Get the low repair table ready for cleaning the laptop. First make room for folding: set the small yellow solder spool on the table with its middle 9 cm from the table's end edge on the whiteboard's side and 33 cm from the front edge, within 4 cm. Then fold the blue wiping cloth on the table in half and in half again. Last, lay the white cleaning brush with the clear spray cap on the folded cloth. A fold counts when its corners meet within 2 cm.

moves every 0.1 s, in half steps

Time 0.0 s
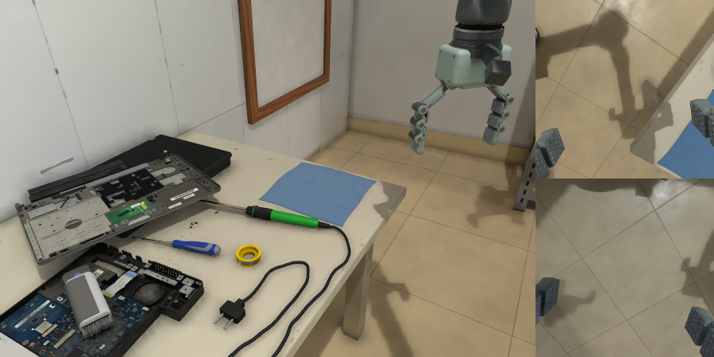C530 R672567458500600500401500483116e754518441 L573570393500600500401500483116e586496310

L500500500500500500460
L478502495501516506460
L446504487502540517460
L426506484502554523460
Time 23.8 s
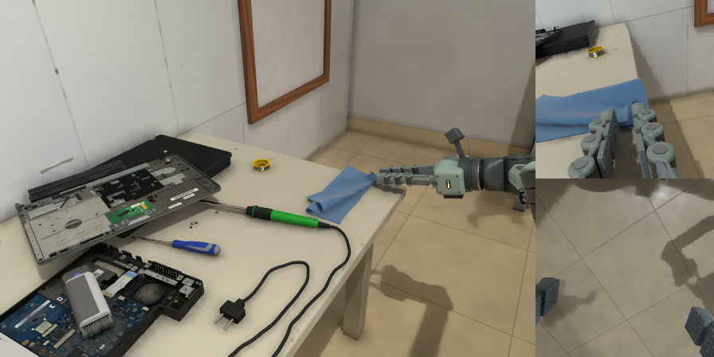C530 R672567458500600500401500483116e754518441 L561606435420528553556500583016e576554333

L499454492495500493540
L481450495492500488540
L465454495488500483540
L454458496485500477540
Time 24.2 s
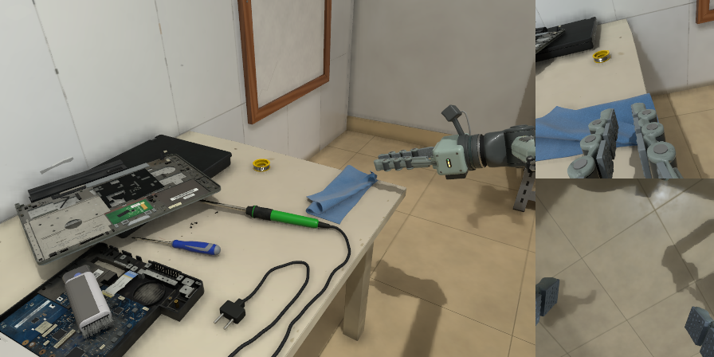C530 R672567458500600500401500483116e754518440 L558596433423538551556500583020e574541329

L446464497482500475540
L444466496483502473540
L444466496483502473540
L444466496482502475540
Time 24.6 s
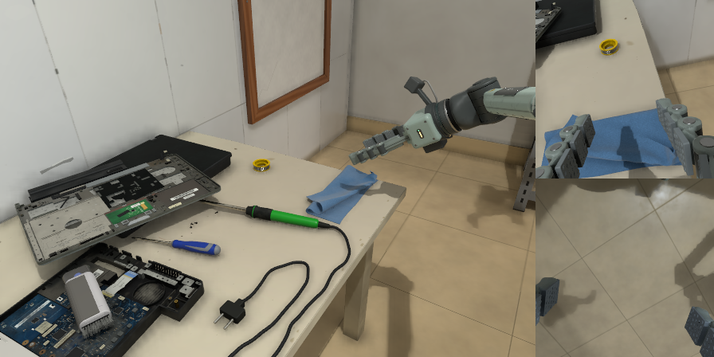C530 R672567458500600500401500483116e754518440 L547589432431556546556500583064e574527324

L446468497481502472540
L446466497483500473531
L446466497482500475500
L447468496482502475500
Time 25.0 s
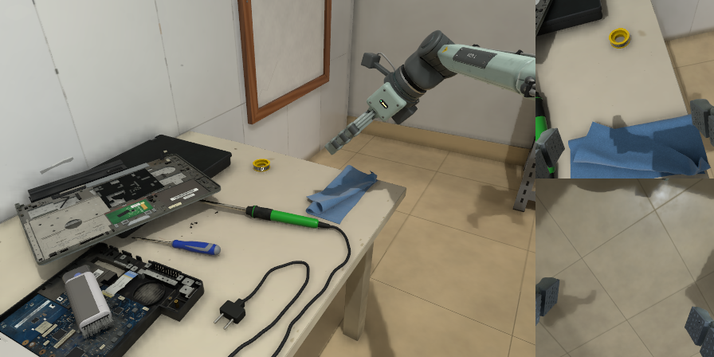C530 R672567458500600500401500483116e754518440 L535582432445574538557500582116e574528325

L450470495485502475500
L471482497490502484500
hold
hold
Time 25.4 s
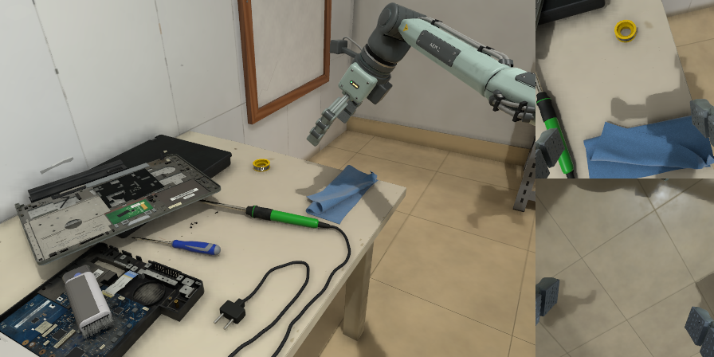C530 R672567458500600500401500483116e754518440 L527577431458585531558499581116e573536330

hold
hold
L498500499
L494510498497498497460
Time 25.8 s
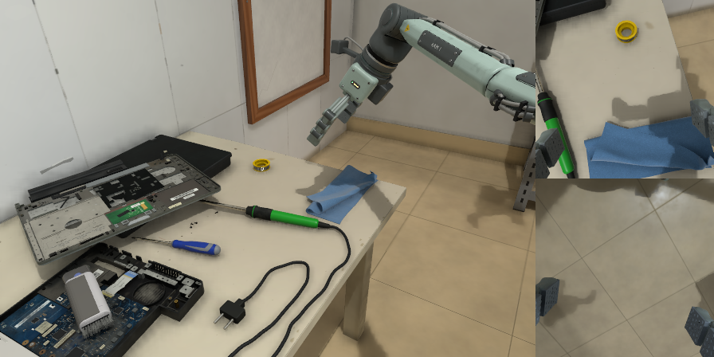C530 R672567458500600500401500483116e754518440 L527577431457585531558500581116e573536330

L488530493493496489460
L486546489491494485460
L483548486491492485500
L483546486490492487500
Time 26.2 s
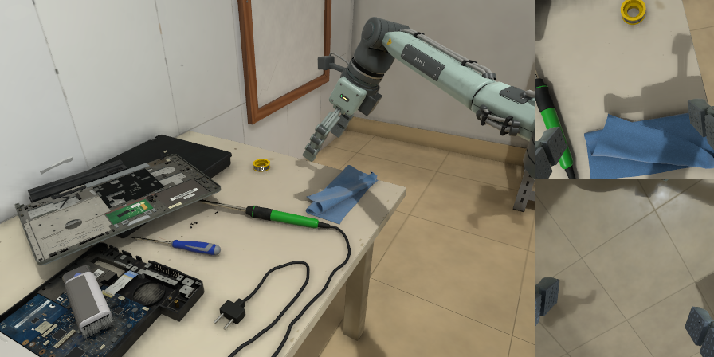C530 R672567458500600500401500483116e754518440 L524584429463590525555499583113e574541335

L483546486490494487460
L484546487491494485460
L484546487491492485460
L484546487490494487460
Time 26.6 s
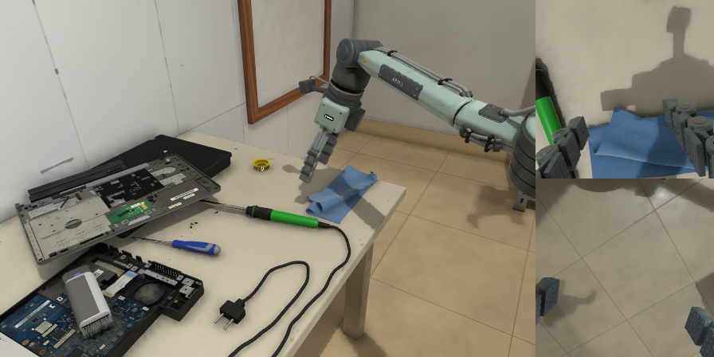C530 R672567458500600500401500483116e754518440 L520594426473595517551499586076e575548341

L486544489492496488460
L489540491492496491460
L494536495494496495460
L497532497497498497467
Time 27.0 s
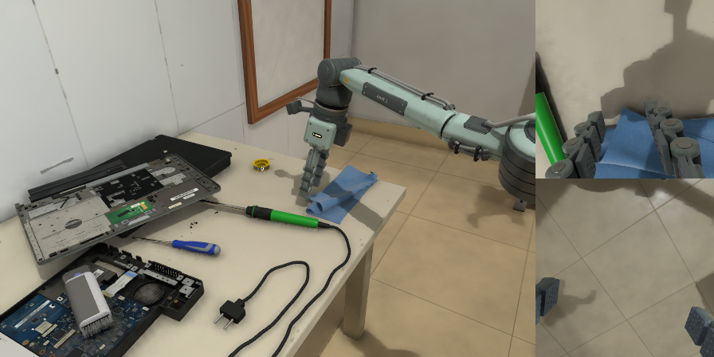C530 R672567458500600500401500483116e754518440 L518604424481598510548500588036e576552347

L498528499
L500522500
hold
hold
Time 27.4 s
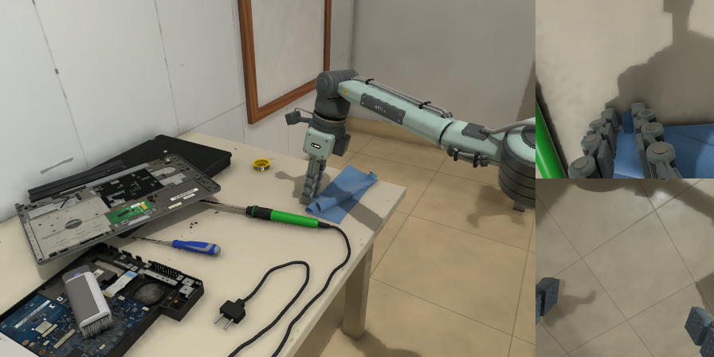C530 R672567458500600500401500483116e754518440 L517609424481598510547500588016e576553348

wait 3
L500502500
L500504500
L500504500500500500492
L500504500500500500492
L500506500500500500492
hold
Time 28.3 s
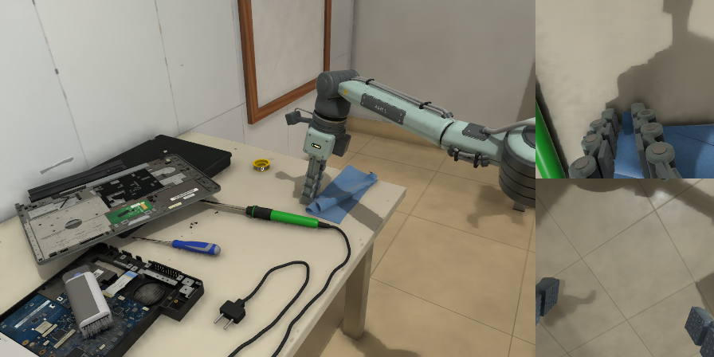C530 R672567458500600500401500483116e754518440 L517609424481598510547500588012e576553347

L498506499500500500494
hold
L498504499500500500495
hold
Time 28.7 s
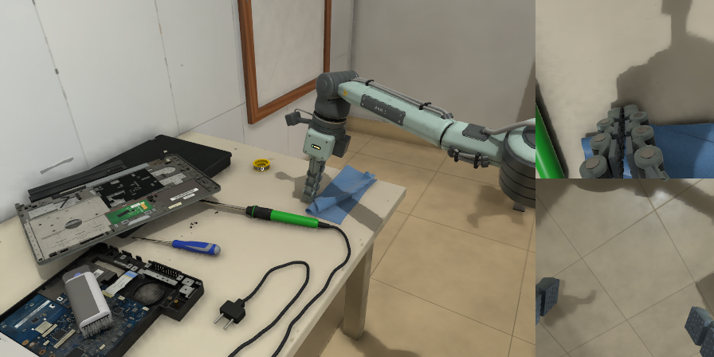C530 R672567458500600500401500483116e754518440 L517609424482598510547500588002e576553347

hold
hold
hold
hold
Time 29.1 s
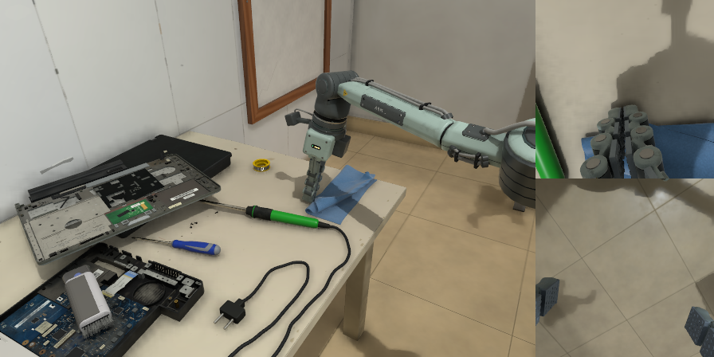C530 R672567458500600500401500483116e754518440 L517609424482598510548500588001e576553347

L503486503502500507500
L506472505506500515500
L507462503509500518500
L509462505511500519500
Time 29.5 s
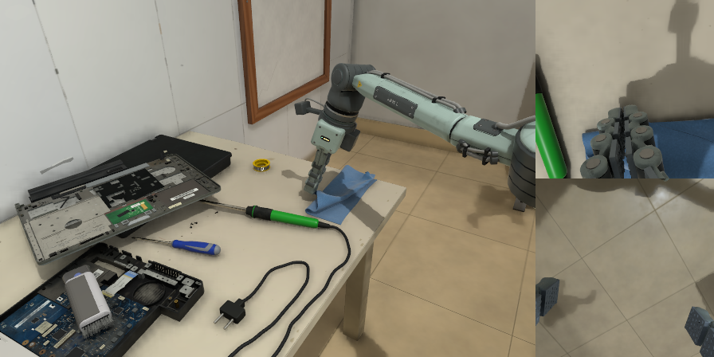C530 R672567458500600500401500483116e754518441 L519603425471595515547501588001e575550341

L509462505511500522500
L510464503512502523500
L510466500515504525500
L514468499517504527500
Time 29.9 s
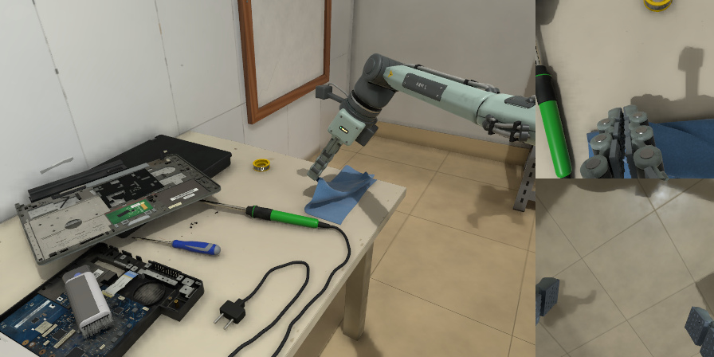C530 R672567458500600500401500483116e754518440 L521595425454585525549501587001e574538330

L517472495517504527500
L518478491517506529500
L520484485517506529500
L521490481519506528500
